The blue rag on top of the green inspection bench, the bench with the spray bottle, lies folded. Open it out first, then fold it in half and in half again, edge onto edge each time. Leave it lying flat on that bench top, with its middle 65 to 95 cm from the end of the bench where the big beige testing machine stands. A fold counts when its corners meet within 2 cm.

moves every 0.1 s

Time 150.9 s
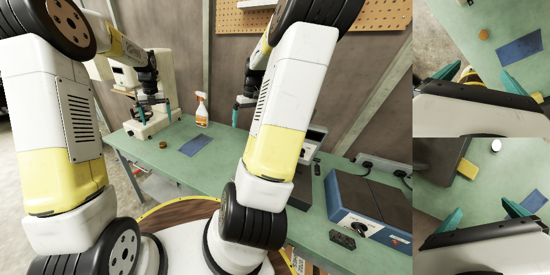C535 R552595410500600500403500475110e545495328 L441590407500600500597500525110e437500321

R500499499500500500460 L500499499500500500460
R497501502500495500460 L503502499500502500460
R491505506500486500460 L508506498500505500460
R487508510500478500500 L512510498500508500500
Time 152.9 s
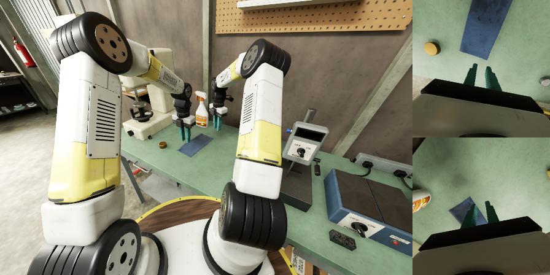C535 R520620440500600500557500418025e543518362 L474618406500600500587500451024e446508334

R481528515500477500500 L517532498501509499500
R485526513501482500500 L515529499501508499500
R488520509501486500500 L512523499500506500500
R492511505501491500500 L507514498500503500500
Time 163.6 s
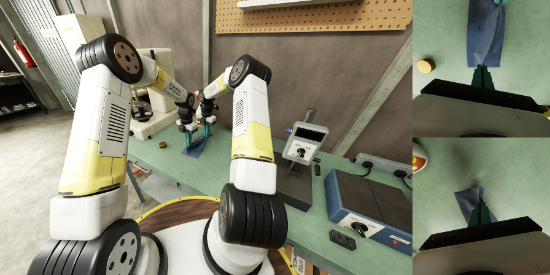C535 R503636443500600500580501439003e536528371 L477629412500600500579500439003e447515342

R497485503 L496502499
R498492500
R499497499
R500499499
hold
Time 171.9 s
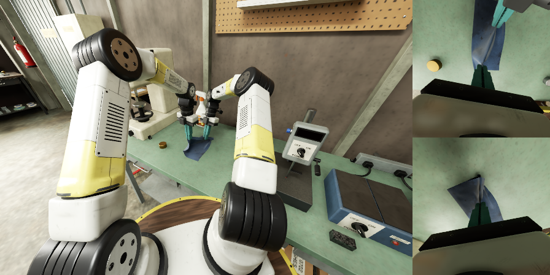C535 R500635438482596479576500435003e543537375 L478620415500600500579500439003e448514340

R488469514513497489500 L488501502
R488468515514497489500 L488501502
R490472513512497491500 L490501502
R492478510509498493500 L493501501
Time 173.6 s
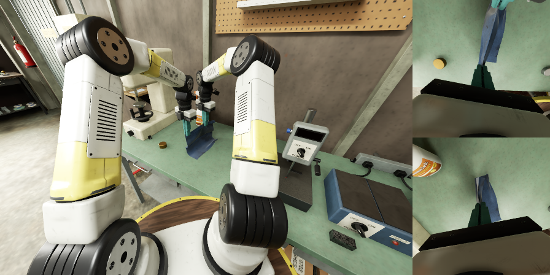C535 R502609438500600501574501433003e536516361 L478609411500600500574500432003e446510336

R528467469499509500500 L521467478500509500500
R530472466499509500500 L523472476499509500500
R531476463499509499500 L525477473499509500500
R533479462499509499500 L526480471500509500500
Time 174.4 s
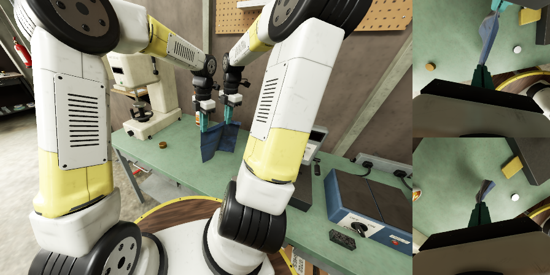C535 R531590406500600501552501415003e545494325 L501589388500600501552501415003e450498320

R533482462500509500500 L527483471499509500500
R532486465499509500500 L525487474500509500500
R524502481499509500500 L518502490500508499500
R513520501499508499500 L507520509500507499500
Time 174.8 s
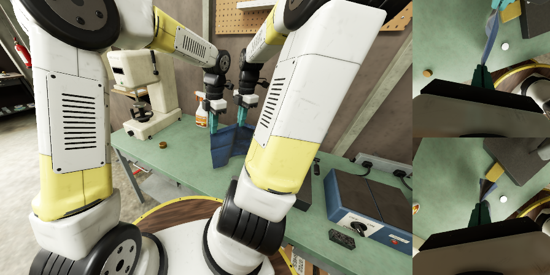C535 R543588396499600500540501408003e544490312 L510588382500600500540500409003e453497317

R500532519 L497532524
R490536530 L489536531500502500500
R485536533501500500500 L485537533
R484536533 L484537532
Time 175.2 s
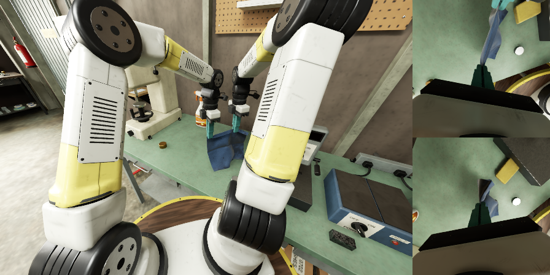C535 R539604409500600499538499408003e548496328 L506604395500600500538500407003e455504329

R485537533 L485537532
R486538533e505527544 L485537533
R485538533 L486538532
R486537532 L486538531
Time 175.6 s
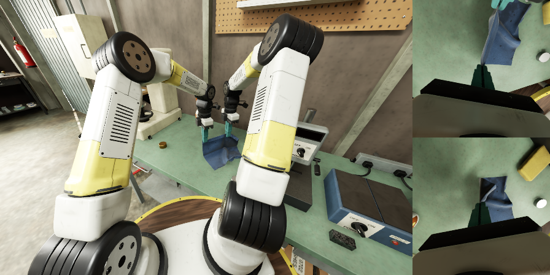C535 R533622424500600499538499408003e549507347 L500622410500600499538499407003e455515342

R485537532 L485538532
R485537532 L485537532
R486533531 L486533529
R488528527 L488528526
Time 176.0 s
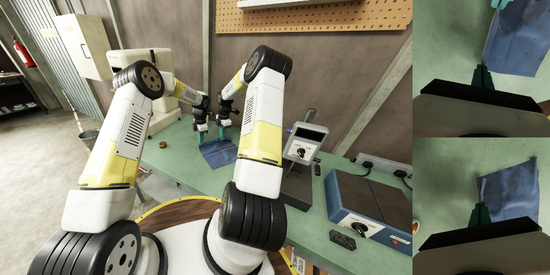C535 R527638438500600499538499408003e546521364 L494638424500600499538499407003e455530353

R490521522 L491521521
R493514516 L492515516
R496506508 L495507508
hold
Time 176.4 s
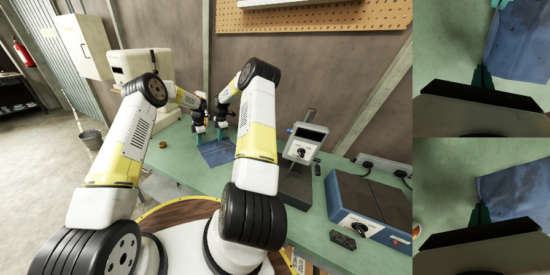C535 R525644444500600500538500408003e544529370 L491644430500600500538500407003e455538358

hold
hold
R499499499500500500523 L500499499500500500523
hold
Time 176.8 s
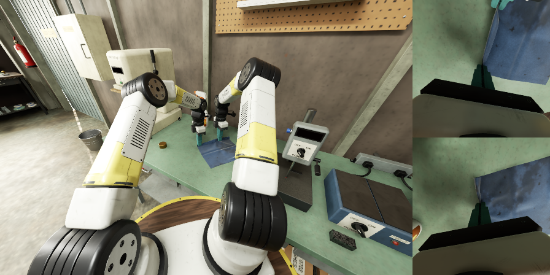C535 R525644444500600500538500408003e544529370 L491643430500600500538500407003e455538358

hold
L499499499
hold
hold
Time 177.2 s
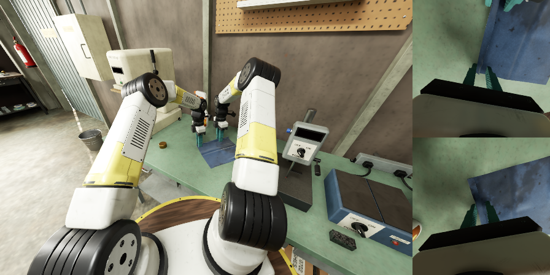C535 R525644444500600500538500408026e544529370 L491643430500600500538500407026e455538358

R500497499 L499497499
R499487500 L499488499
R500476499 L500476498
R504468491 L503468491
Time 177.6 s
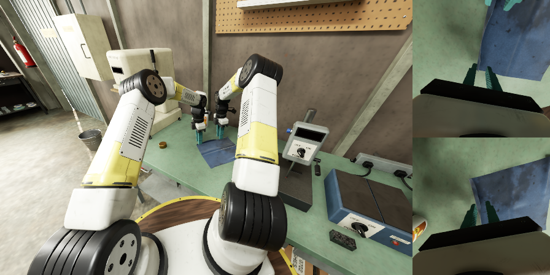C535 R525637444500600500538500408026e544527369 L492636430500600500538500407026e455535357

R511467481 L507467480
R521478472 L512478468
R530492466 L515492459e498477484
R535501463 L516501456
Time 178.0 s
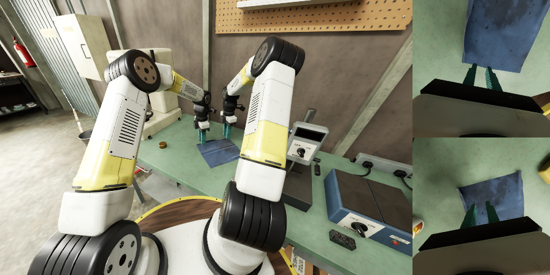C535 R536629431500600500538500408026e549516358 L497629415500600500538500407026e454524349

R534504463 L516504457
R531504467 L515504460
R527503471 L512503465
R521503477 L510502472
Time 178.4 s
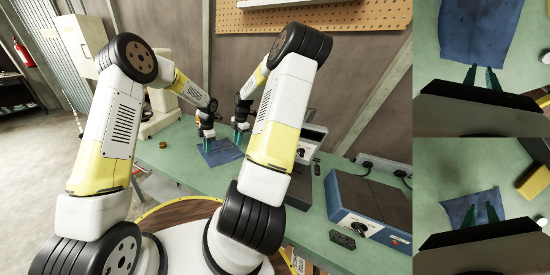C535 R549631418500600500538500408026e556510348 L504631399500600500538500407026e456516342

R515502483 L507502480
R507500490 L503501489
hold
R499499499
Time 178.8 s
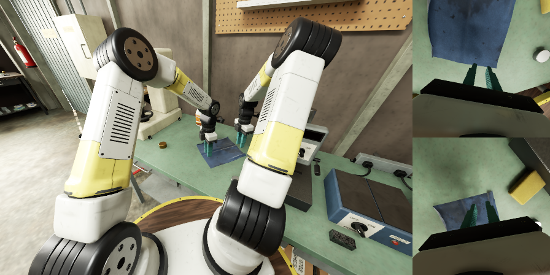C535 R552632415500600500538500408026e557509345 L505632395500600500538500407026e457514340

L500499499
hold
hold
hold
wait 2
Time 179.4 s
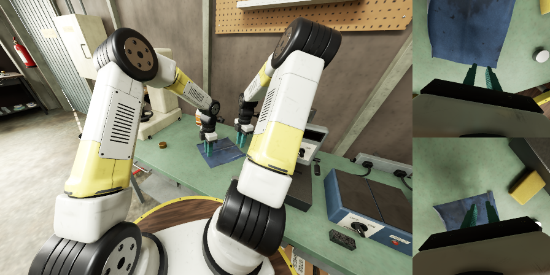C535 R552632415500600500538500408026e557509345 L505632395500600500538500407026e457514340

R489501508 L496501511
R479503518 L492503523
R472504525 L489505533
R468505528 L489506538
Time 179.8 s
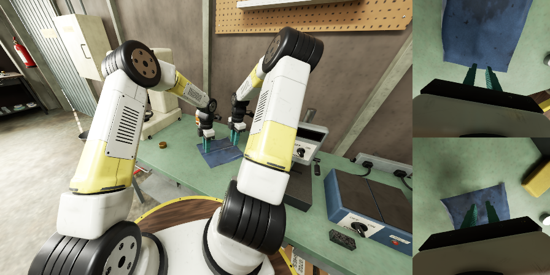C535 R543634424500600500538500408026e554512352 L502634407500600500538500407026e457519345

R467508528 L488509537
R471511525 L489512533
R480515518 L492518523
R489518510 L495522513
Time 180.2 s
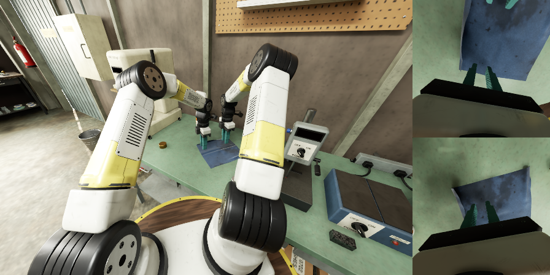C535 R532640434500600499538499408026e549520362 L498641420500600499538499407026e457530353

R495515505 L497519506
R497511503 L497513502
R497505505 L498506500
R495502508
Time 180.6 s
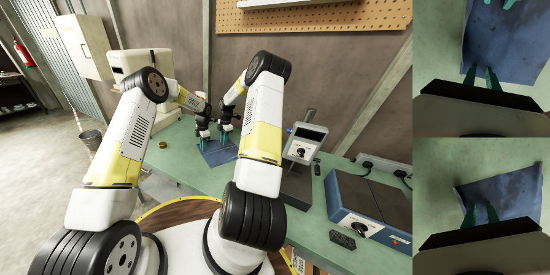C535 R531644436500600500538500408026e548524366 L497645422500600500538500407026e457534356

R495498509
R495495508
R495495507
R495497508
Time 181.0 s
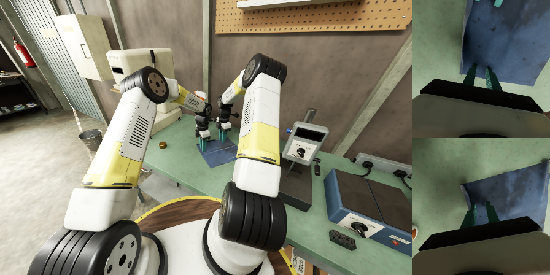C535 R529643441500600500538500408026e546527368 L497645422500600500538500407026e457534356

R495499509
R496500509
R496502509
R498504509
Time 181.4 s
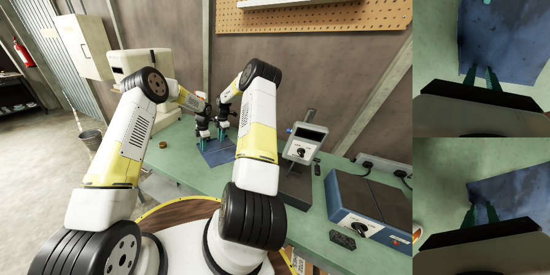C535 R527644445500600500538500408026e545530371 L497645422500600500538500407026e457534356

R506502509
R515500508
R520499508
R521499508
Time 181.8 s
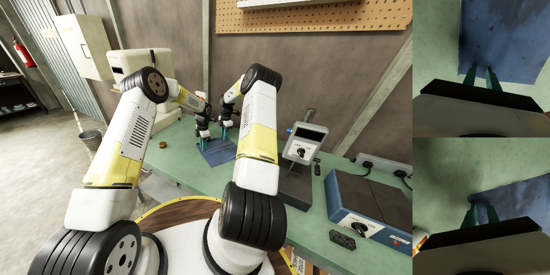C535 R534645449500600500538500408026e547534373 L497645422500600500538500407026e457534356

R516500506
R510501504
R504501501
R501502499
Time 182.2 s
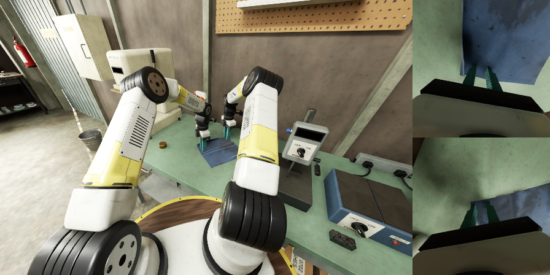C535 R538645451500600500538500408026e549536373 L497645422500600500538500407026e457534356

hold
hold
hold
hold
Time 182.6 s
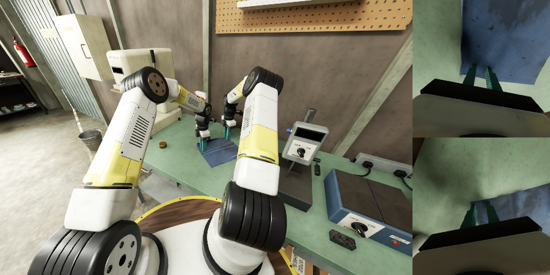C535 R538645451500600500538500408026e549536373 L497645422500600500538500407026e457534356

L503497501
L509494505
L519495511
L524498516
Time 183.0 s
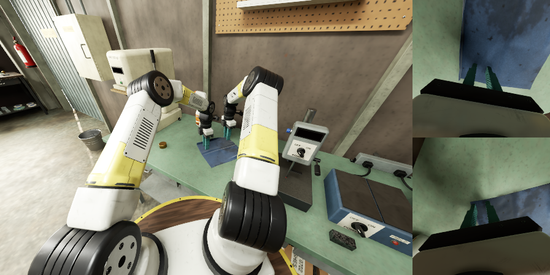C535 R538645451500600500538500408026e549536373 L502644425500600500538500407026e460536357

L518501518
L508501517
L500500514
L496499511
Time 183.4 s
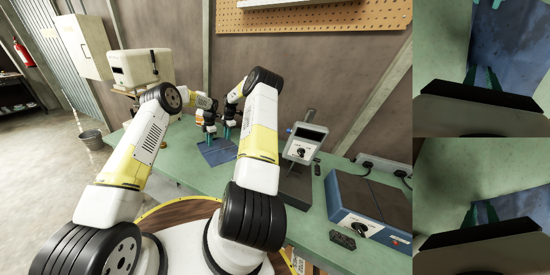C535 R538645451500600500538500408026e549536373 L507644433500600500538500407026e466545361

L494499511
L494499510
L493500509
L492500507
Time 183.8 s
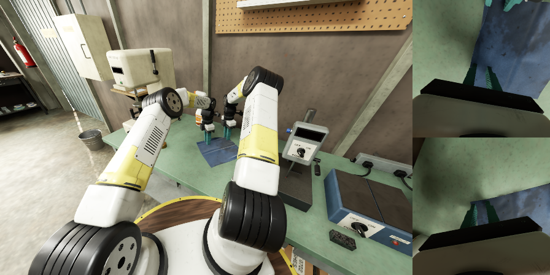C535 R538645451500600500538500408026e549536373 L504645438500600500538500407026e466549363

L485500499
L477499491
L472498487
L473499487
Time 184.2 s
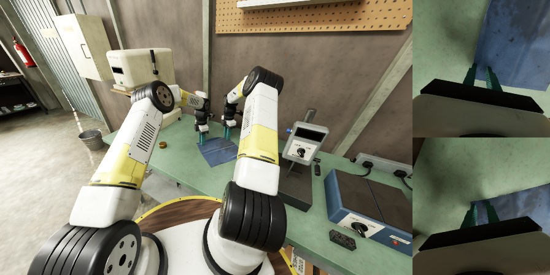C535 R538645451500600500538500408026e549536373 L494645435500600500538500407026e459544361

L480500490
L488500493
L494501495
L498502498
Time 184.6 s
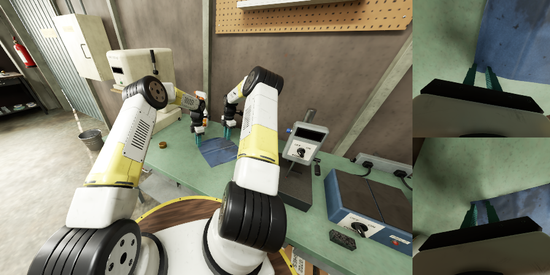C535 R538645451500600500538500408026e549536373 L490645433500600500538500407026e455540360

L499501499
hold
hold
R497496495
R494492491
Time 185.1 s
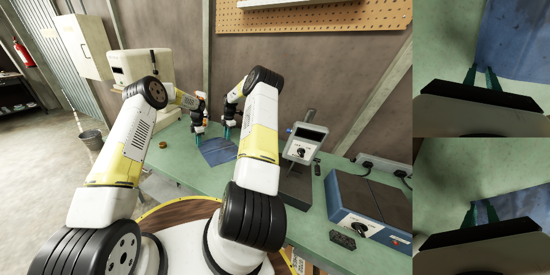C535 R537644450500600500538500408026e549535373 L489645433500600500538500407026e455540360

R483493484
R473496478
R469500480
R472503486
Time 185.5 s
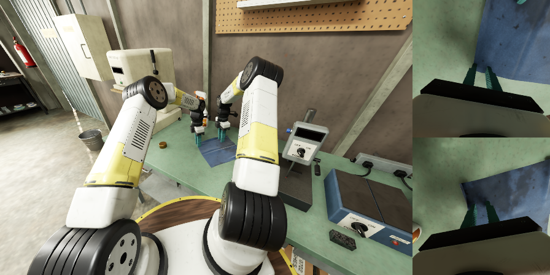C535 R528644443500600500538500408026e545529370 L489645433500600500538500407026e455540360

R481503497
R488501507
R493500511
R497499511
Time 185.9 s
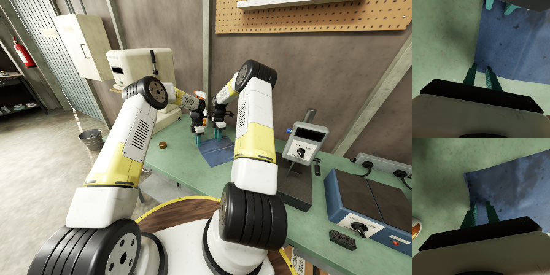C535 R522645446500600500538500408026e542531372 L489645433500600500538500407026e455540360

R508499510
R518499510
R522499509
R521499508
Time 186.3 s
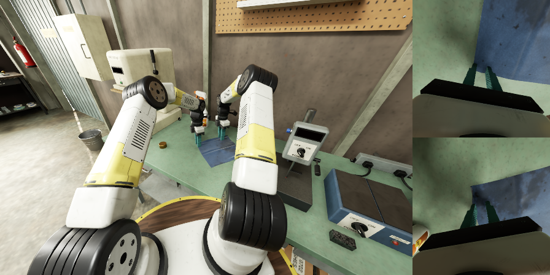C535 R529645451500600500538500408026e545535374 L489645433500600500538500407026e455540360

R521499508
R520499508
R516500505
R510500503
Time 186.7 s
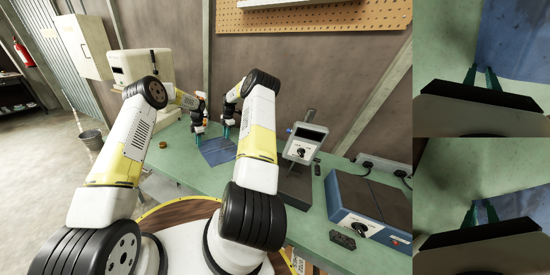C535 R537645454500600500538500408026e548538375 L489645433500600500538500407026e455540360

R505501501
R502500500 L499500498
R500491499 L499491498
R500480497 L500481497
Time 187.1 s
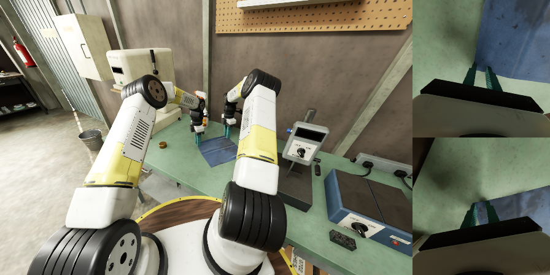C535 R538643454500600500538500408026e549538374 L489643432500600500538500407026e454540359

R502472488 L504473490
R506472478 L508471480
R511478466 L513478468500499500500
R514486458 L517487460
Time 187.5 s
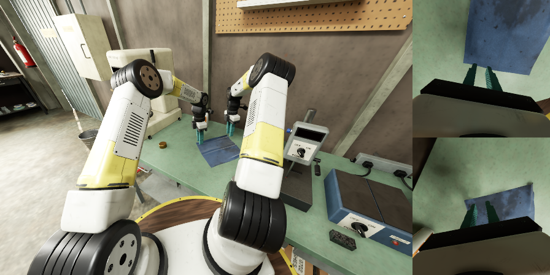C535 R542633443500600500538500408026e551526366 L494633422500600500538500408026e454529353

R516493455500499500500 L518493456
R516498455 L518497456500499500500
R514499459 L516499461
R512499464 L514500466
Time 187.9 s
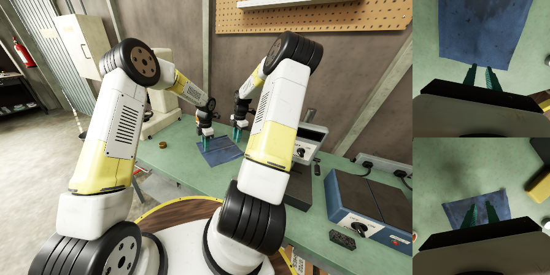C535 R548632427500600501539501408026e556514353 L501632406500600501539501408026e457518344

R509499472499499500500 L511500472
R507499479 L508499479
R503499488 L504499489e498500500
hold
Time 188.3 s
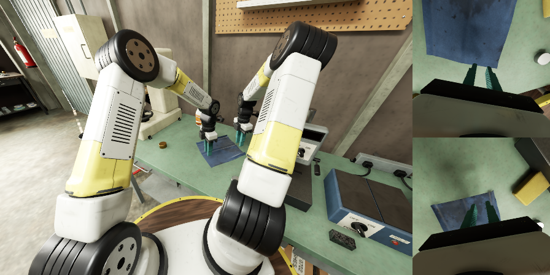C535 R552632418500600500540500408026e557510347 L505632397500600501539501408026e457514341

hold
hold
R505509489 L506508489500499500500
R510518480 L512518480
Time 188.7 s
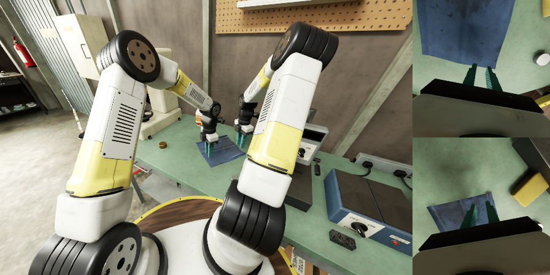C535 R553634416500600500540500408026e558510347 L506633396500600500540500408026e458515341

R510523480 L513523479
R507524484 L510524483
R504520490 L505521490
R501514496 L501515495
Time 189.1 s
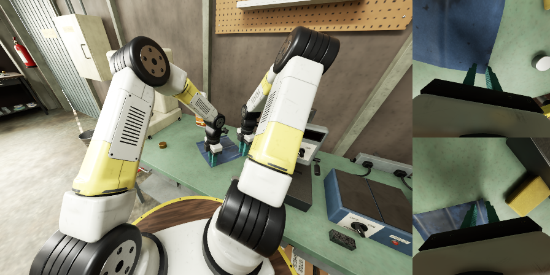C535 R556645409500600500540500408026e560512348 L511644389500600500540500408026e463517343

R499507499 L499508498
R499502499
hold
hold
R500501498500500500490 L500501498500500500490
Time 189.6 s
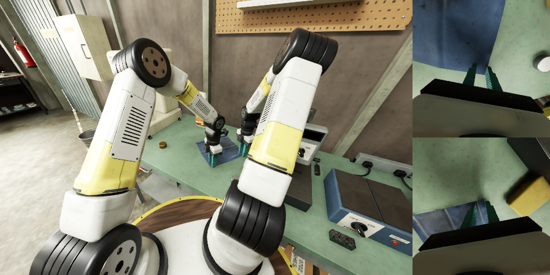C535 R556645410500600500540500408026e561513349 L511645389500600500540500408026e464518344

R500501497500500500490 L500501497500500500490
R500501497500500500490 L500501497500500499490
hold
R500501498499500500492
